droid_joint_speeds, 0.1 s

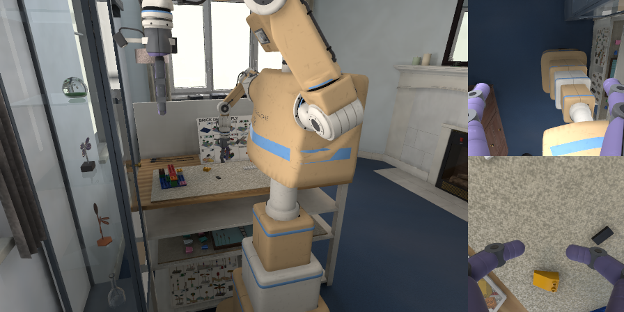R joints 68 107 -115 106 -43 -6 24, 97 -588 74, 0 -1 -100, 48 88 -1, 42, tips 0 -31 134, 0 28 130. L joints 154 -5 -144 65 -84 77 -140, 397 182 545, 4 0 -100, 0 -100 0, 126, tips 0 75 146, 0 -74 147. Torso joints 583. Base. Camera 384 795 641, -22 -91 -35, -97 24 -1

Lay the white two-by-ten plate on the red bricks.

[0.01, 0.40, -0.60, 0.03, 0.55, 0.03, -1.23, 0.63, 0.000, 0.026, -0.033, 0.000, 0.000, 0.000, 0.01, -0.03, -0.06, -0.02, 0.02, 0.06, -0.02, 0.00, 0.000, 0.000, 0.000, 0.000, 0.000, 0.000, -0.005, 0.000, 0.000, 0.00]
